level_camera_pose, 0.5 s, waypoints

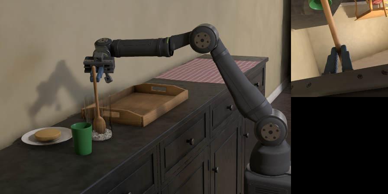R -197 358 1605, -9 32 -94, 100 4 -9, 11. Camera 604, -1 26 97, 100 4 0
R451589651491532406600504491011

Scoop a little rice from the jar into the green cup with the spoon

R451592649491547412600505492002
